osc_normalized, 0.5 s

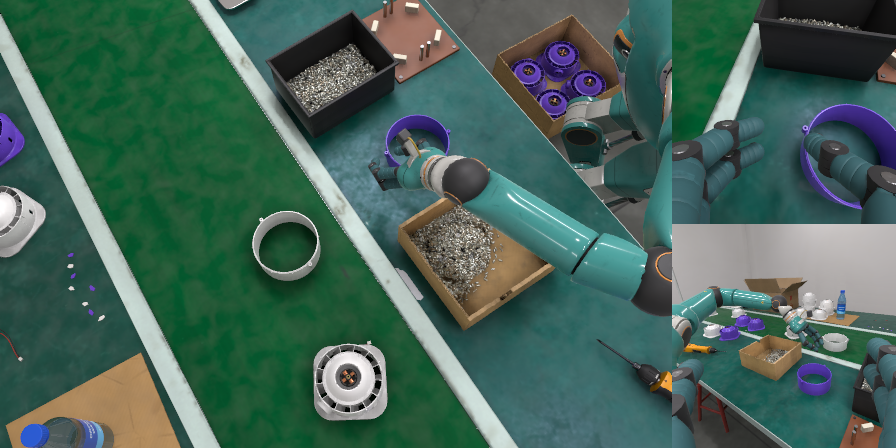R 353 -95 352, 13 99 -10, 99 -14 -1, 126, tips 0 -75 146, 12 74 147, -12 74 147. L 538 349 119, 57 -42 -70, -59 -81 0, 31, tips 0 25 145, 12 -24 147, -12 -24 147. Camera 446 873 1146, 15 -34 -93, -97 -23 -7

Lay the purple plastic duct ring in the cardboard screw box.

[0.000, 0.000, 0.000, 0.000, 0.000, 0.000, -1.00, 0.000, 0.000, 0.000, 0.000, 0.000, 0.000, 0.000, 0.000, 0.000, -0.091, -0.138, -0.075, -0.006, -0.013, -0.079, 0.50, 0.000, 0.000, 0.000, 0.000, 0.000, 0.000, 0.000, 0.000, 0.000]
